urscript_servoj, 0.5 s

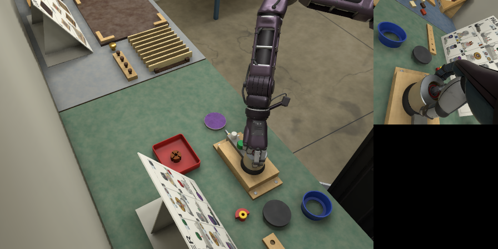R joints 104 54 -144 107 102 -11 -21, 447 -190 97, -1 -1 -100, 55 83 -1, 55, tips 13 6 105, 20 73 105, 5 73 105, -8 36 47, -18 35 43. Torso joints 800. Base. Camera 871 156 861, -31 -55 -78, -87 49 0
servoj([1.8216, 0.9487, -2.5179, 1.8753, 1.7800, -0.2000, -0.3700])
rq_move(82)
set_thumb([0.013, 0.006, 0.105])
set_index([0.020, 0.073, 0.105])
set_middle([0.005, 0.073, 0.105])
set_ring([-0.008, 0.036, 0.047])
set_little([-0.018, 0.035, 0.043])
set_torso([0.800])
set_base([0.000, 0.000, 0.0000])

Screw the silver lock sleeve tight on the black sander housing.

servoj([1.6138, 1.0730, -2.2258, 1.9803, 0.9248, -0.4114, 0.5760])
rq_move(129)
set_thumb([0.015, 0.034, 0.101])
set_index([0.019, 0.059, 0.104])
set_middle([0.005, 0.059, 0.102])
set_ring([-0.008, 0.035, 0.047])
set_torso([0.803])
set_base([0.000, 0.000, -0.0002])
